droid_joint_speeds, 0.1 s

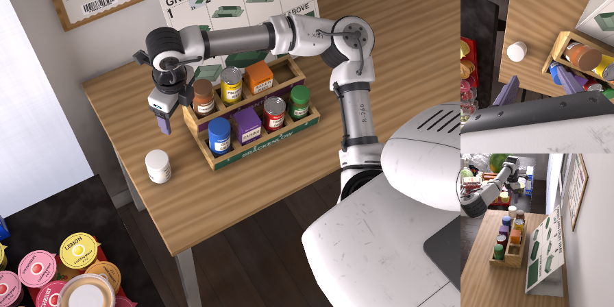R joints 36 111 -78 102 -67 97 42, 683 156 1031, 0 0 -100, 47 -88 0, 78. Torso joints 586. Base. Camera 71 437 2067, 39 -27 -88, -57 -82 0

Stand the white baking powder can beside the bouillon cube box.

[-0.21, -0.13, -0.19, 0.02, -0.16, -0.17, -0.06, 0.29, 0.000, 0.000, 0.000, 0.00]
